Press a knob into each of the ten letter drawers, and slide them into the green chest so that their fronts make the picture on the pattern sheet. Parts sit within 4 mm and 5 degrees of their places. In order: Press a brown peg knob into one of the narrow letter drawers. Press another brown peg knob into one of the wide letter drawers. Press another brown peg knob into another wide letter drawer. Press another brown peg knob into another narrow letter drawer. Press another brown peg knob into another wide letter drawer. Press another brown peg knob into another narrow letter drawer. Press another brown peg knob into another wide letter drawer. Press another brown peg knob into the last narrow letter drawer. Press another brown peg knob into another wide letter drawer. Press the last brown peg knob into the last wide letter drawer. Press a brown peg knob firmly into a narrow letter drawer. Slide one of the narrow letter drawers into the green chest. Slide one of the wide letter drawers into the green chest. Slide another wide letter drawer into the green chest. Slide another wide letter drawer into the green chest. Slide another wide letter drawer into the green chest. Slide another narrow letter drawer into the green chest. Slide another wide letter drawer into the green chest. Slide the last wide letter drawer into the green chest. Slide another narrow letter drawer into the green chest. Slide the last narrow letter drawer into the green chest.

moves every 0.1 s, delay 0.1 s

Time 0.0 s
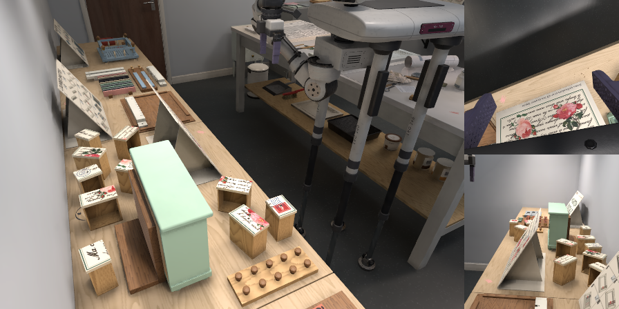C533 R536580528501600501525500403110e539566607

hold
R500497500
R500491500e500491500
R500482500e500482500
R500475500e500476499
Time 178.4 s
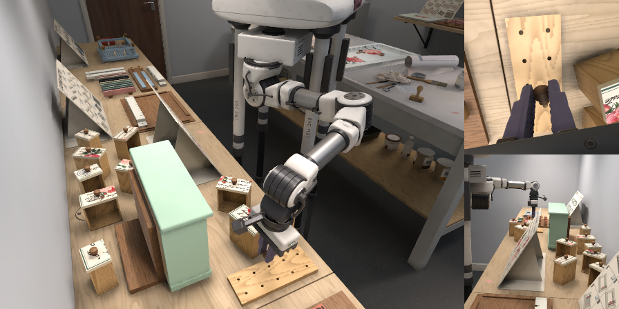C533 R521650374487599510447485583016e584589439

R497486504499510516500
R497486505499510516500
R498488506498510516500
R497489508498510516500
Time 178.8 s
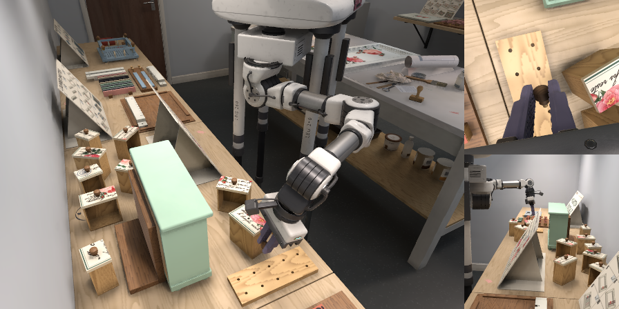C533 R520644376467594511463477590016e590595444

R497490509499510516500
R497491510499510516500
R497491511498510516500
R497492511498510516500
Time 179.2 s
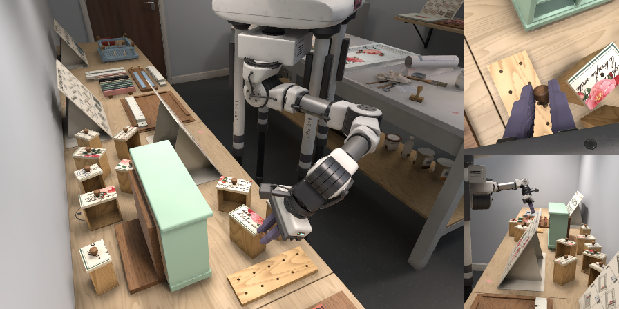C533 R519640379448584515483473595016e595602447

R498494512498510516500
R497496512499510516500
R498497513499510516500
R497497514498510516500
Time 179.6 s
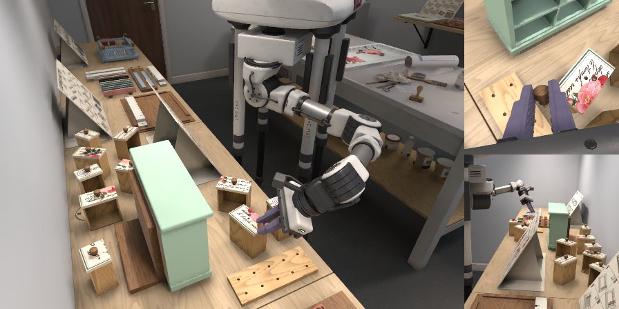C533 R518637384433571521502474596016e597612451

R498497515498510516500
R498497515498510515500
R498498514499510515500
R498497514499510516500
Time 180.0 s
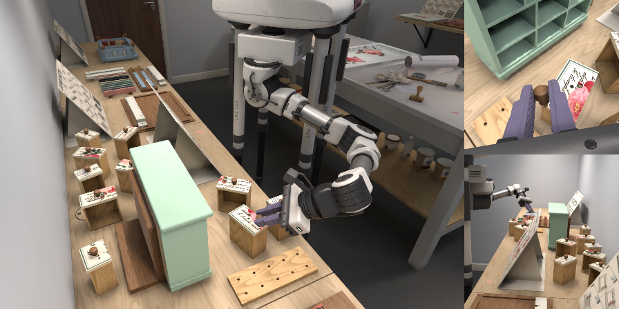C533 R517636390422555530522479595016e597622454

R498497514499510516500
R499497515498509515500
R499498514498509514500
R499498513499508513500
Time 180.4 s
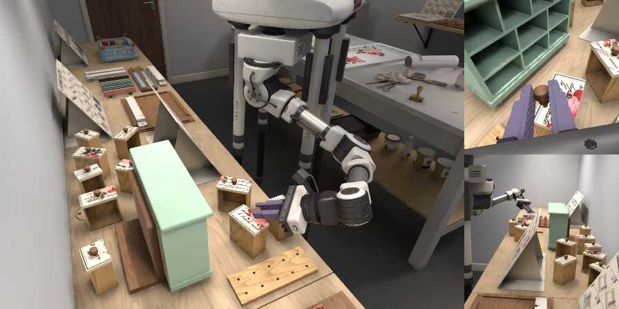C533 R516635396417538540538488592016e595632456

R499500512499508512500
R498503512499507510500
R496508511499505508500
R494512510499504506500
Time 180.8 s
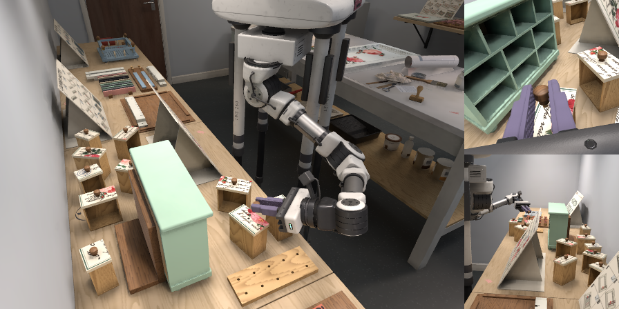C533 R516635401416525548549497587016e592639457

R494513508
R494512506500501502500
R495509503
R496506501e500500500
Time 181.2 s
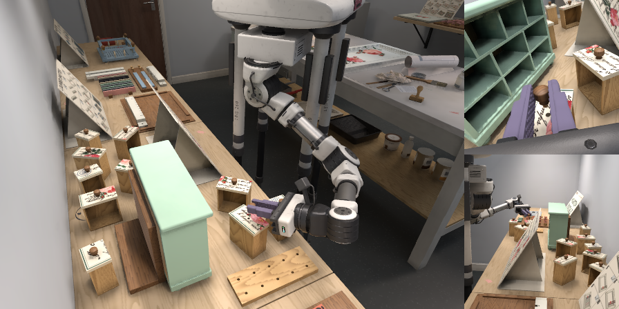C533 R514639405417520551552501585016e591644459

hold
hold
hold
R500502500
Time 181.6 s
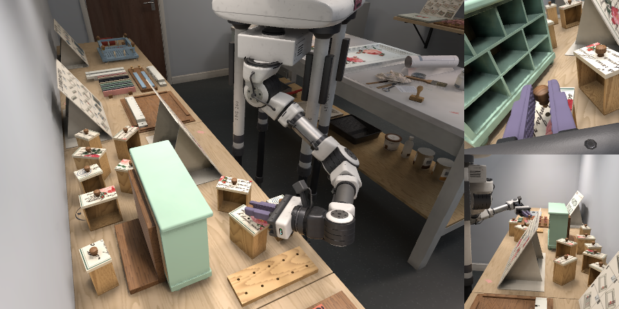C533 R512641405416519551553501585016e591644459

R500504501
R500506501
R500507500
R500506499
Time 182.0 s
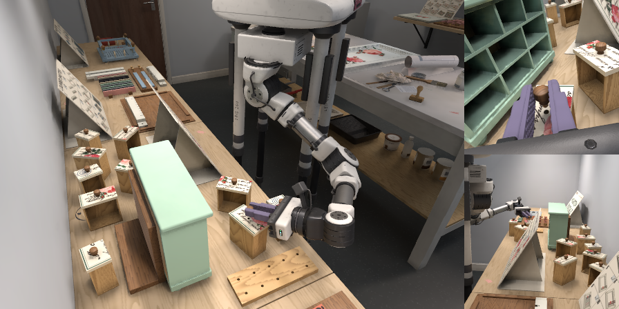C533 R512643406416519551552501585016e591645460

R500504499
R500503500
R500502500
R500501500
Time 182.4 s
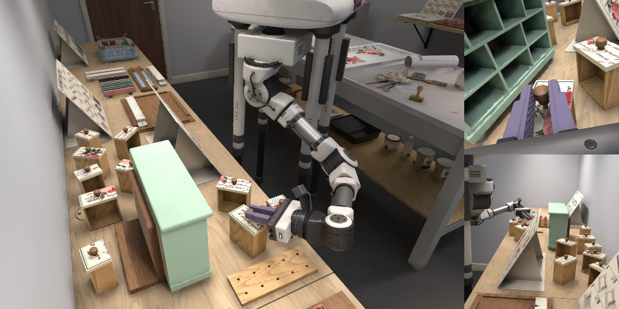C533 R512644405416519551552501585016e590646460

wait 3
R499501501
R499502501
hold
R501502500
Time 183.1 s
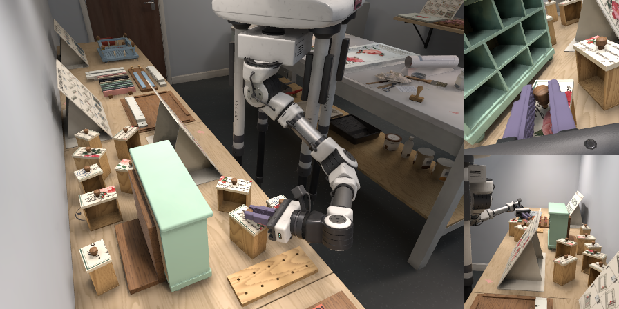C533 R512645405416519551553501585016e590646460

R501503500
hold
R500503499
hold
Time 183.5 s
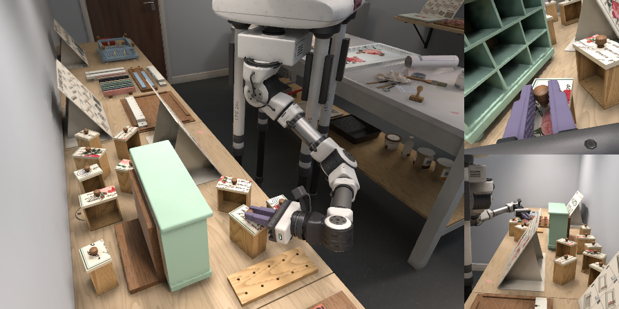C533 R512646406416519551552501585016e590647460

hold
R500500500
R499498500
R499497499
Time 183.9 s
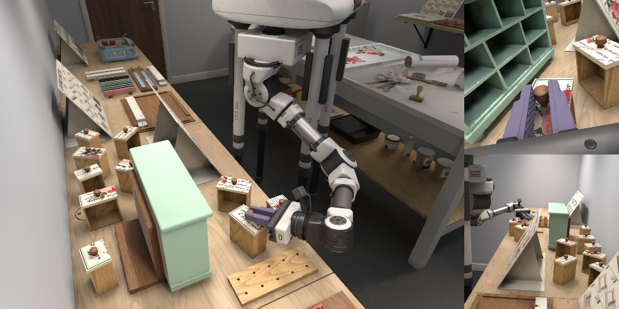C533 R512645405416519551552501585016e590647460

R498498499
hold
hold
R499501500
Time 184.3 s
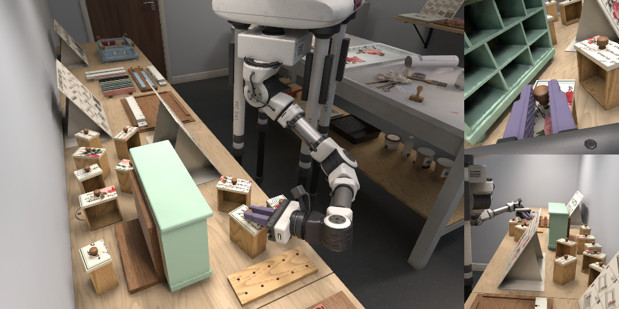C533 R512645405416519551552501585016e590646459

hold
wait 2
R501500500
R502500500
hold
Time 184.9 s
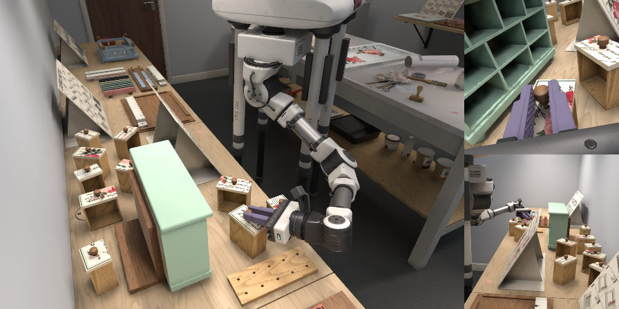C533 R512645405416519551552501585016e590646460

R500501500
hold
R500502501
hold
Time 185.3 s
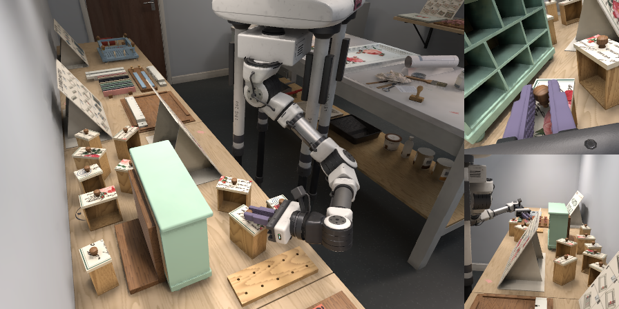C533 R512645405416519551552501585016e590646460

R500502500
R500502500
hold
hold
